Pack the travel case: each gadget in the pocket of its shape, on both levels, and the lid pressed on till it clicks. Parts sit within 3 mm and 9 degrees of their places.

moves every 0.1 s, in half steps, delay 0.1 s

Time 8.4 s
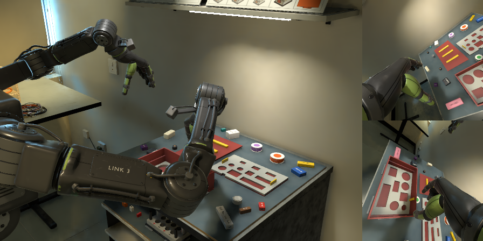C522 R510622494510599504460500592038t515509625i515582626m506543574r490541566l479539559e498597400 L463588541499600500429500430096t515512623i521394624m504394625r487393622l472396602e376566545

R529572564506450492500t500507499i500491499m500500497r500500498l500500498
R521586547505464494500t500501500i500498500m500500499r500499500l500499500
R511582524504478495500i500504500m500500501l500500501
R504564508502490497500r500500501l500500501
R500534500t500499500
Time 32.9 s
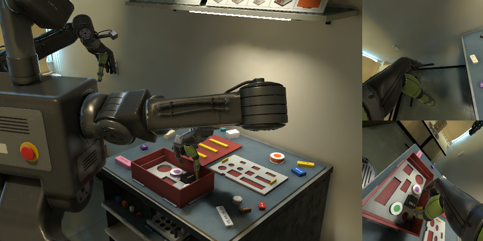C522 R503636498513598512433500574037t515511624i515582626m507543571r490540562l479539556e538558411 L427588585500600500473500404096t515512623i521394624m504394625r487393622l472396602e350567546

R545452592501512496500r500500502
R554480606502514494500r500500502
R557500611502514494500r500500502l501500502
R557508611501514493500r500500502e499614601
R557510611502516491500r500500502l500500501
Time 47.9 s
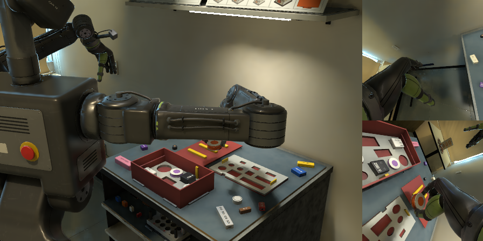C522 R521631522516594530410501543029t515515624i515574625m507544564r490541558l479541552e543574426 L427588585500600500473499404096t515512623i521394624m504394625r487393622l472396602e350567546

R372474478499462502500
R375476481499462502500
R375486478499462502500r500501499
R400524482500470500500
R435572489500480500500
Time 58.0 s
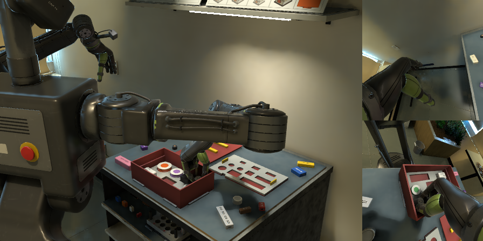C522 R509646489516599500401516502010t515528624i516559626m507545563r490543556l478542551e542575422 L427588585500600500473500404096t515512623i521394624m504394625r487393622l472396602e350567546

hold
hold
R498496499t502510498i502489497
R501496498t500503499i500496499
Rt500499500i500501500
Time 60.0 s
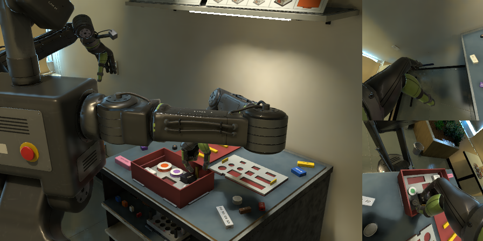C522 R510636489516599500401516502015t515526625i515568625m506544574r490541566l479539560e542574420 L427588585500600500473500404096t515512623i521394624m504394625r487393622l472396602e350567546

hold
R493478515499508502500t500488500i500511500
R488460534498522503500t500477500i500523500
R482464565498542503500
R475482590496558505500
R472494603498566506500
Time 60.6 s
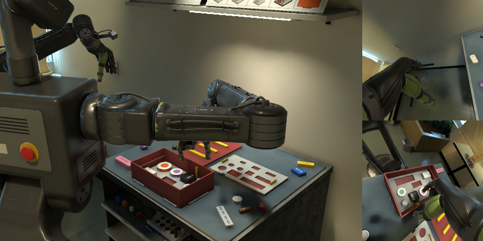C522 R507631499514599495404514524046t515505625i515589626m506544574r490541566l479539560e543574425 L427588585500600500473500404096t515512623i521394624m504394625r487393622l472396602e350567546

R472502603498566506500
R474506601499566507500
R474506601501568508500e497496569
R474506601502568507500e491494567
R475506603503568505500e489494573
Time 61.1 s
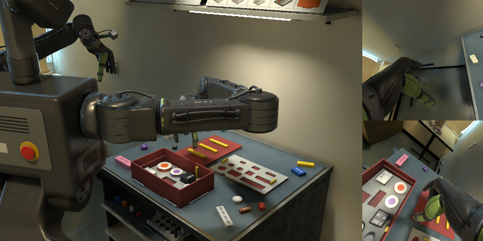C522 R500632526501599488435510575049t515503625i515591625m506544574r490541566l479539560e543573444 L427588585500600500473500404096t515512623i521394624m504394625r487393622l472396602e350567546

R474508601503568505500e486496573
R472506603505570507500e478496582
R474506601506570505500
R474506601506568505500
R475508600508568503500
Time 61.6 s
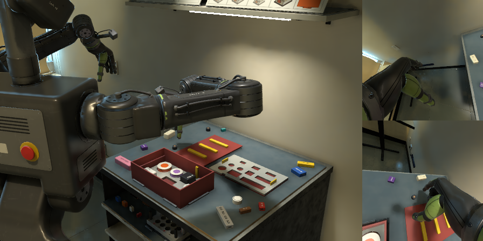C522 R493634554488599493491506599049t515503625i515591625m506544574r490541566l479539560e538572465 L427588585500600500473500404096t515512623i521394624m504394625r487393622l472396602e350567546

R472508600508568503500
R470516599509568502500
R474524594509564502500e426520597
R479538572507552501500
R487542546506534499500
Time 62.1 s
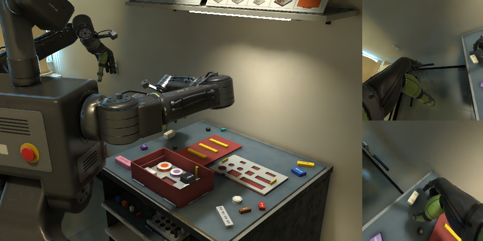C522 R486639581484598507548501588049t515503625i515591625m506544574r490541566l479539560e524575489 L427588585500600500473499404096t515512623i521394624m504394625r487393622l472396602e350567546

R495528519504516498500
R500510503501506498500
hold
hold
hold
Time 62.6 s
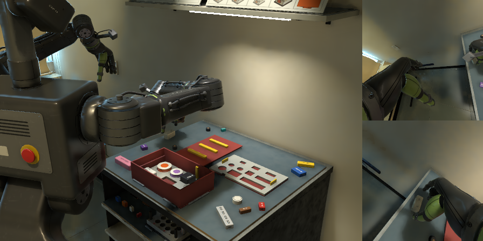C522 R485644585486598511558500582049t515503625i515591625m506544574r490541566l479539560e517579495 L427588585500600500473500404096t515512623i521394624m504394625r487393622l472396602e350568546

R498498499
R498506499t500504500i500495500
R500520497
R501526496t500504500i500495500
R500518497t500504500i500495500
R498508499i500495500
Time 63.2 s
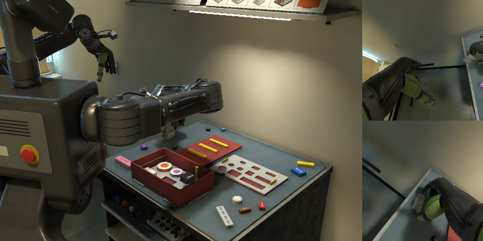C522 R485649585486598510558500582042t515507625i515585625m506544574r490541566l479539560e517582496 L427588585500600500473500404096t515512623i521394624m504394625r487393622l472396602e350568546

Rt500503500i500495500
R500498497t500503500i500495500
Rt500503500i500495500
Rt500504500i500495500
Rt500504500i500495500
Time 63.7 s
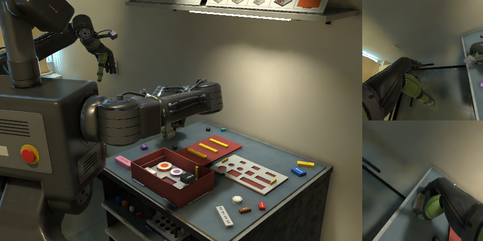C522 R485650585486598511558500582034t515512625i515577626m506544574r490541566l479539560e517582496 L427588585500600500473500404096t515512623i521394624m504394625r487393622l472396602e350568546

Rt500501500i500498500
Rt500506499i500493499m500500499r500500499l500501499
R500482497500498500500t500511499i501489498m500500497r500500497l501500497
R499456494500496500500t501513499i502487498l501500497
R500430474500490500500t501515498i502486497m500500497r500500497l501501497
R499416446500478500500m500500497r500500497l501500497e547452456
R502424417500464500500m500500497r500500497l500500498e562454431 Le500500500
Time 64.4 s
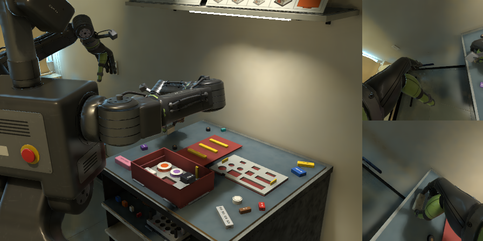C522 R485642583485598510555500584031t515513624i516575625m506544571r490541563l479539557e520579493 L427588585500600500473499404096t515512623i521394624m504394625r487393622l472396602e350568546

R503450393500452500500i501486498m500500497r500500497l500500498e568474411
R504478378497444500500e566492397
R504490376497442500500m500500497r500501497l500501498e557496389
R501496373499442502500e548502388
R499500372499442502500m500500497l500501498e539504386 Le498498499
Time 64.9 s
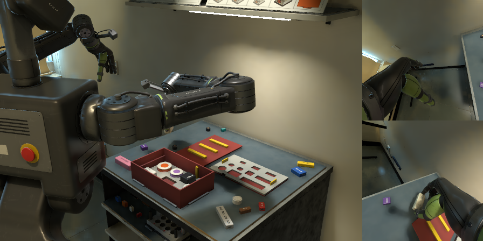C522 R486630556483599503515499599031t515514624i515575625m506544566r490541559l479540553e537572469 L427588585500600500473500404096t515512623i521394624m504394625r487393622l472396602e350568546

R499494375500442500500r500501499
R500502370497442500500
R501498373499442502500m500501499r499501499l500501499
R499502372499440502500
R499518379499444502500
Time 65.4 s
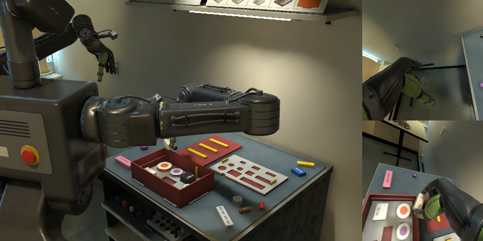C522 R487630522484599494464500593031t515514624i515575626m506544563r490542557l478541551e543574438 L427588585500600500473500404096t515512623i521394624m504394625r487393622l472396602e350567546

R500542390497450500500
R499560418497462500500
R499566453497478500500
R498550480499490502500
R498522493
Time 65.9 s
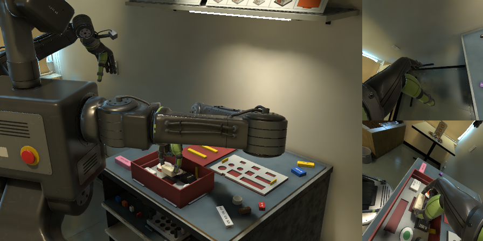C522 R487642497487599488431500573032t515514624i515575626m506545563r490542556l478542551e542577421 L427588585500600500473500404096t515512623i521394624m504394625r487393622l472396602e350567546

hold
hold
R496498499500502500500
R494500501
R496504499500502500500
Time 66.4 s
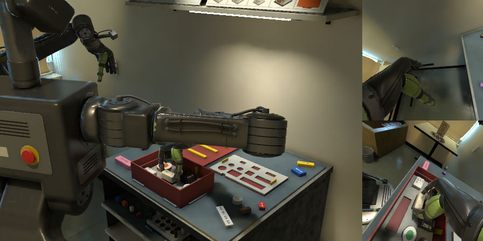C522 R487645497487598488431499572032t515514624i515575626m506545563r490542556l478542551e542577421 L427588585500600500473500404096t515512623i521394624m504394625r487393622l472396602e350567546

R498506499
R498510499
R498512499
R498508499
hold
